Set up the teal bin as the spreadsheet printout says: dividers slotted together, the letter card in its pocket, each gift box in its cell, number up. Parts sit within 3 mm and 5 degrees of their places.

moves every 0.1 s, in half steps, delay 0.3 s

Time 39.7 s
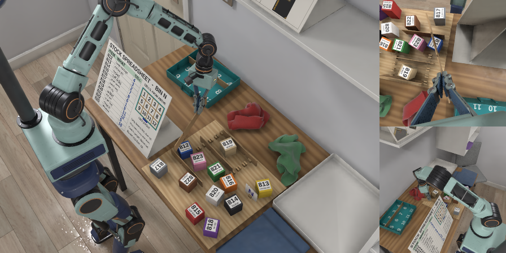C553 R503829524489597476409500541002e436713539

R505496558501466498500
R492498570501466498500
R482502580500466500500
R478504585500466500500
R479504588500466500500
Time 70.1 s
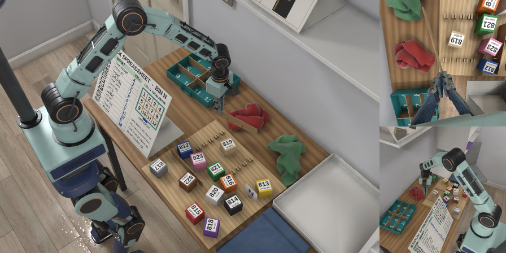C553 R519829525500600500447500415002e451704512

R466500564500466500500
R465500563500466500500
R463500562500466500500
R467498560500466500500
R467498560500466500500
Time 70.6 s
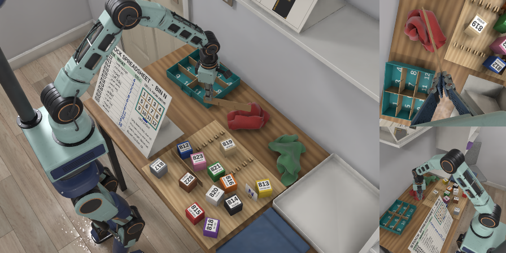C553 R509830542500600500477500403002e447703517

R467498560500466500500
R465500563500466500500
R465500563500466500500
R466500562500464500500
R468500558500466500500
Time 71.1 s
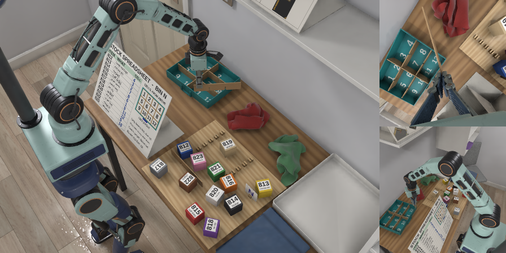C553 R500829558500600500509500400002e443703522

R465500559502466501500
R465500559502466501500
R461500561500466500500
R463500562500466500500
R466500562500466500500
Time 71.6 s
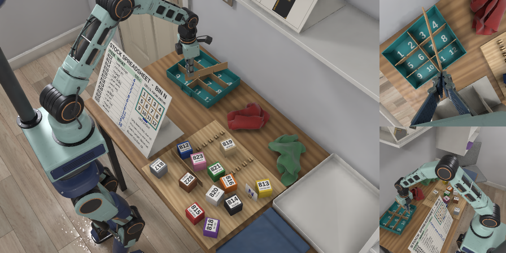C553 R490829575500600500542500409002e440705528

R474508553501470498500
R477520543501476498500
R487534525502486501500
R496542509
R502536501
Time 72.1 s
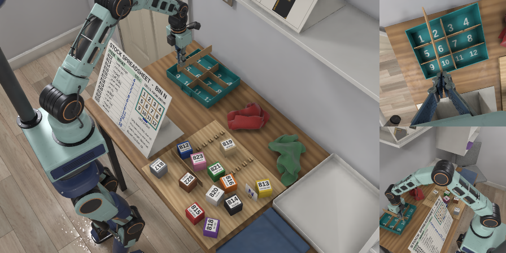C553 R482831590501600500566499425002e438709534

R500526500501500498500
hold
R500504500
hold
hold
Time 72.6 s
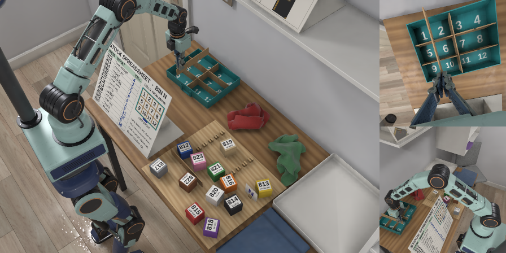C553 R481839591501600500568500426002e440714537

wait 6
R498504499
R498508499
R499510502
R499510502
R500510500
R500512500
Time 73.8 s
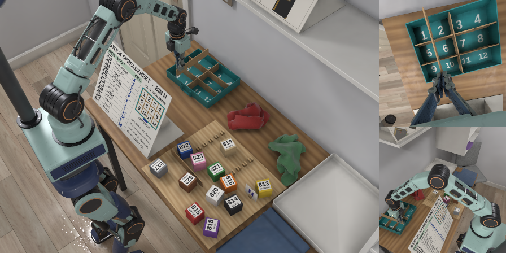C553 R481840591500600500568500426002e440714537

R500512500
R500510500
R500498500
hold
hold
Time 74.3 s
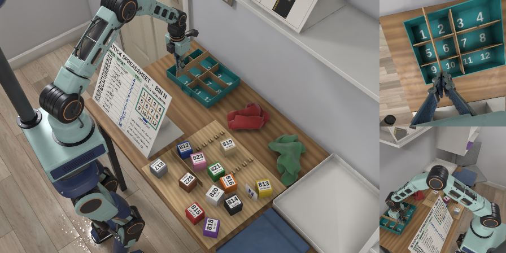C553 R481843591501600501568500426002e440716538

hold
hold
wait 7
R501504498
R500506497
R498510499
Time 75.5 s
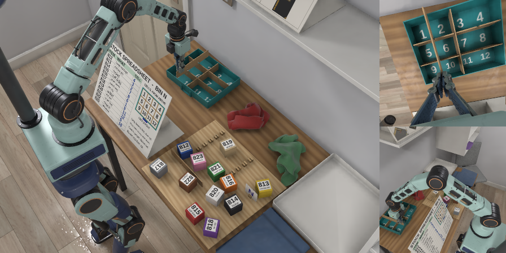C553 R481843591501600500568500426002e440716538

R499512502499500502500
R500512500
R501512498
R501512498
R500510500
